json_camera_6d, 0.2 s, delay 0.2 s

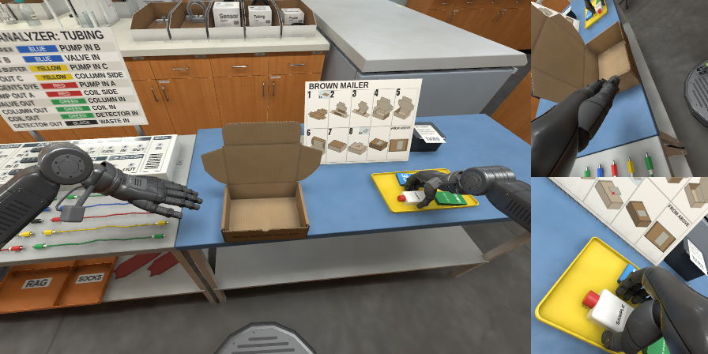R 498 64 720, 0 68 74, -6 -74 67, 57, tips 15 11 124, 21 83 125, 4 83 125, -13 84 122, -27 86 109. L -272 102 546, -9 69 72, -94 17 -28, 30, tips 55 -104 74, 26 -144 97, 4 -153 102, -18 -145 97, -40 -121 88. Base. Head -3 46. Camera 1396, 0 -67 -74
{"right": {"position": [0.498, 0.064, 0.720], "rotation": [-0.998, 0.039, -0.039, -0.055, -0.736, 0.675], "gripper": 0.057, "thumb": [0.015, 0.011, 0.124], "index": [0.021, 0.083, 0.125], "middle": [0.004, 0.083, 0.125], "ring": [-0.013, 0.084, 0.122], "little": [-0.027, 0.086, 0.109]}, "left": {"position": [-0.272, 0.102, 0.546], "rotation": [0.317, 0.701, -0.639, -0.944, 0.171, -0.281], "gripper": 0.030, "thumb": [0.055, -0.104, 0.074], "index": [0.026, -0.144, 0.097], "middle": [0.004, -0.153, 0.102], "ring": [-0.018, -0.145, 0.097], "little": [-0.040, -0.121, 0.088]}, "base": [0.000, 0.000, 0.000], "head": [-0.050, 0.801]}

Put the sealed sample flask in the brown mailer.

{"right": {"position": [0.498, 0.067, 0.719], "rotation": [-0.999, 0.039, -0.039, -0.055, -0.736, 0.675], "gripper": 0.046, "thumb": [0.015, 0.016, 0.124], "index": [0.021, 0.077, 0.125], "middle": [0.004, 0.078, 0.125], "ring": [-0.013, 0.079, 0.122], "little": [-0.027, 0.080, 0.109]}, "left": {"position": [-0.272, 0.102, 0.546], "rotation": [0.317, 0.701, -0.639, -0.944, 0.171, -0.281], "gripper": 0.029, "thumb": [0.055, -0.104, 0.075], "index": [0.026, -0.144, 0.096], "middle": [0.004, -0.153, 0.102], "ring": [-0.018, -0.145, 0.097], "little": [-0.040, -0.123, 0.085]}, "base": [0.000, 0.000, 0.000], "head": [-0.052, 0.800]}
